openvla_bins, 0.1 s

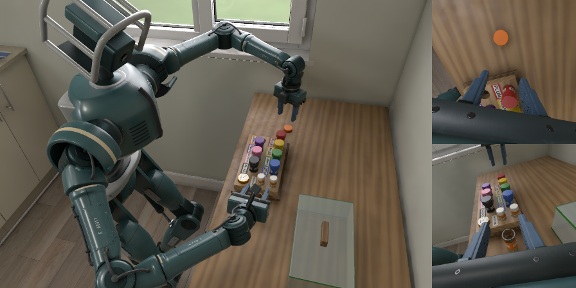R 123 140 1055, 35 -36 87, 94 20 -29, 48. L 270 -112 1337, 3 73 68, 71 47 -53, 52. Base. Camera 1752, -5 -74 -67

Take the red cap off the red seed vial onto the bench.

128 128 128 128 128 128 112 122 139 118 128 128 128 119 128 128 128
